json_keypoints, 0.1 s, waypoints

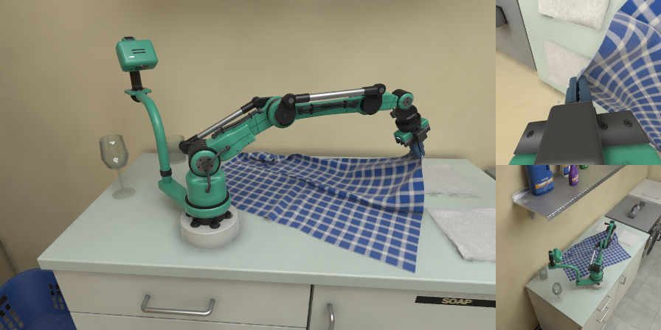R 504 -267 154, 48 -21 -85, -78 34 -53, 2. Camera -315 -536 484, 57 69 -44, 77 -64 -2
{"arm": {"points": [446.8, -240.9, 256.1, 513.1, -270.4, 159.9, 495.7, -263.0, 148.2]}}

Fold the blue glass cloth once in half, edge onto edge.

{"arm": {"points": [430.0, -252.4, 272.3, 491.3, -280.6, 172.2, 468.4, -276.8, 160.5]}}
